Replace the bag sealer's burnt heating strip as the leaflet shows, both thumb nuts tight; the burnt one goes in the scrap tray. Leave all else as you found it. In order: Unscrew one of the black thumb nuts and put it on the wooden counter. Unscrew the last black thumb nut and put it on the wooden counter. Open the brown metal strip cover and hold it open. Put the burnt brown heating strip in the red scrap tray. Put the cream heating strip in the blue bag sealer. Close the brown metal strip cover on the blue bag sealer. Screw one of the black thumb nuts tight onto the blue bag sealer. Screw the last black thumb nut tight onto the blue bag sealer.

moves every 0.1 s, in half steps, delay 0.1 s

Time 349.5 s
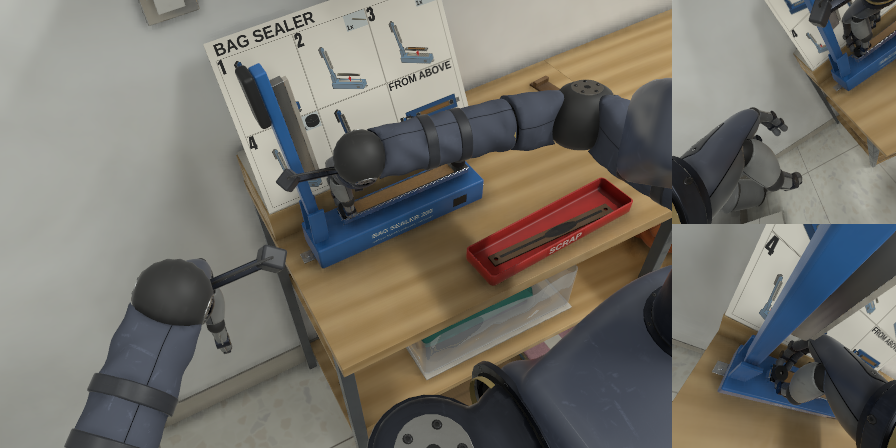C548 R483679421500600500482500598020t512531624i524566625m506566625r490540558l479541553e570634410 L443656353500600500541500409070t515495624i524411625m507411625r490460566l479461560e433625254

R503500501500464500500t502497500i500504500m500504500
R503500501499424498500
R503500501499402498500t501500500i500499500m500499500e578500536
R503500501500392500500t501499500r500500502l500500501
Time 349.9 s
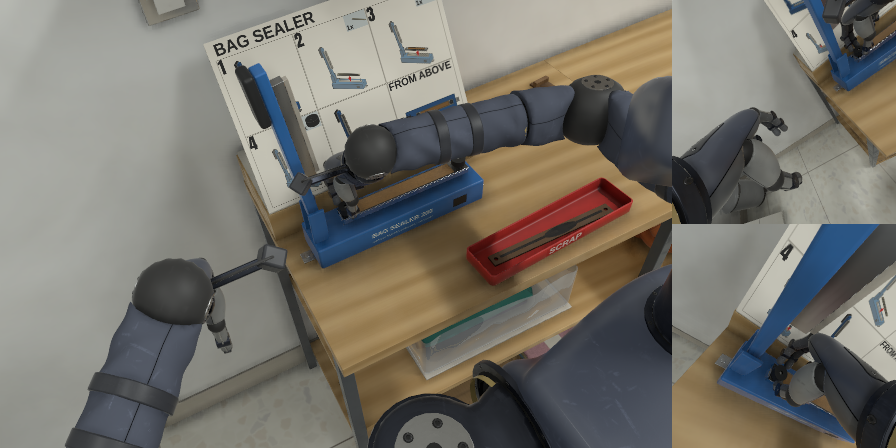C548 R484679421501600500452500588027t513528624i524570625m506570625r490540559l478541553e574634412 L443656353500600500541500409070t515495624i524411625m507411625r490460566l479461560e433625254

R503500501499394503500t502501501i500499501r500500507l500498506e564498524
R500500500499408503500t501502500i500496500m500495500
R499498503499430503500i500495500
R498498501499478503500i499498499m500498499r500500501e507500502
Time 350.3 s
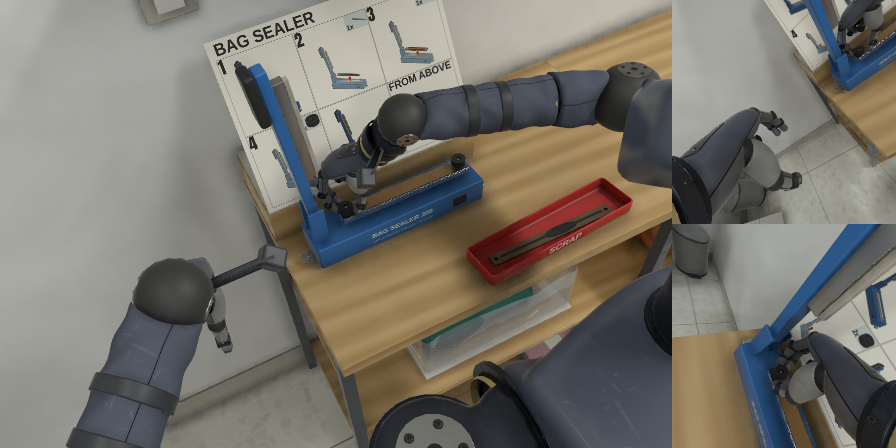C548 R484680421501600500406501534023t515529624i524567626m506566625r490540565l478539559e587633417 L443656353500600500541500409070t515495624i524411625m507411625r490460566l479461560e433626254

R499498498500532500500t501506499i499497499m500498499r500500498l501501498
R501500497500570500500t501510497i499496498m500497498r500500497e476496493
R501500497500594500500l501501497
R499498498500606500500t503509498i499495499m500494498r500500497l501500498
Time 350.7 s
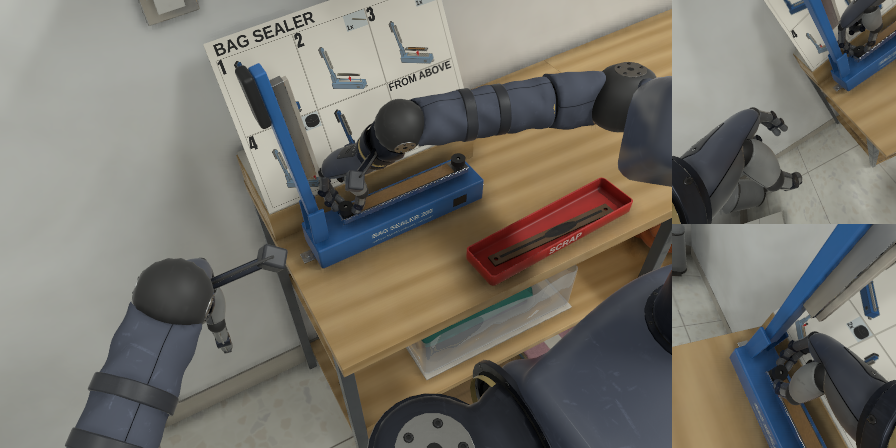C548 R484680421500600499420501559020t513531623i524566625m506565625r490540564l479540557e585633417 L443656353500600500541500409070t515495624i524411625m507411625r490460566l479461560e433625254

R498498501502610499500t504507498m500495498l500500498
R500498500502596499500t502503500i499498500m500497500r500500499l500500499e426494464
R500498500502574499500t501500500i500501500m500501500r500500502l500500501
R503498501502528499500t501498500i500503500m500502500r500500502
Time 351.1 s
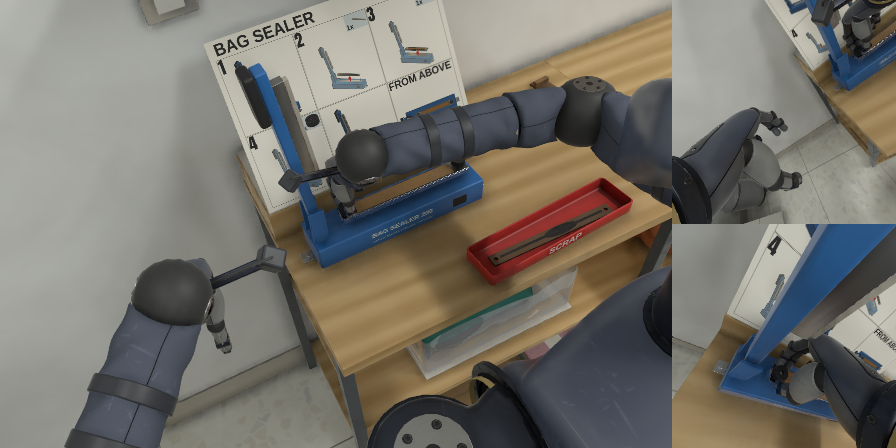C548 R484679421500600500486500599020t511531624i524566625m507565625r491540562l479540556e568632409 L443656353500600500541500409070t515495624i524411625m507411625r490460566l479461560e433626254

R500498500500474500500t502498500i500504500m500504500
R503500501499430498500
R502500499499404498500t501501500i500498500m500499500e574498536
R502500499500394500500t501500500i500497500m500499500l500500501
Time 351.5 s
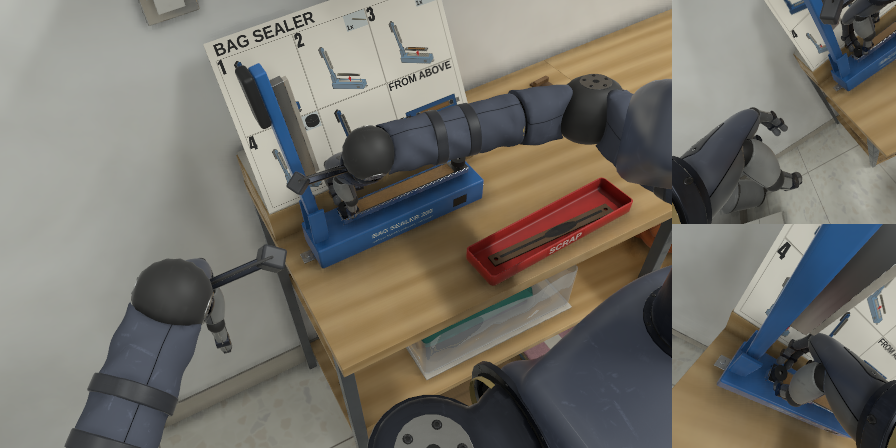C548 R484679421501600500455501589026t513529624i524569625m507569625r491540563l479540557e573633412 L443656353500600500541500409070t515495624i524411625m507411625r490460566l479461560e433626254

R503498501499394503500t502499501i500500501r500500503l500499503e568504525
R501500502499406503500i500501500e550498516
R501500502499424503500t502504499i499498499m499498499r500500501l500500501
R500498500501450502500t501509498i499495499m499496499r500500498l500501498
